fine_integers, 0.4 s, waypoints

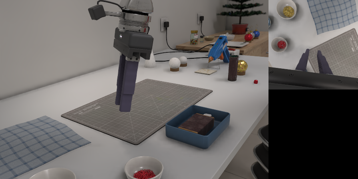R 749 123 96, 19 1 -98, 19 -98 3, 30. Camera 770 669 314, -9 -94 -32, -99 11 -5
74874,12339,9638,31048,3034,2967,3028

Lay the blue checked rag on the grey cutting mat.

83525,12083,8336,30981,-926,4281,3028
